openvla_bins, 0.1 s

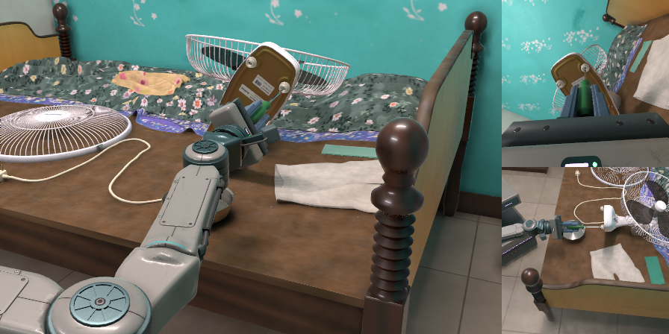R 16 -103 1012, 38 -47 80, 47 84 27, 20. Camera 1007, -2 -92 -39

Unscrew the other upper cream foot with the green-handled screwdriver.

129 128 129 126 131 125 0
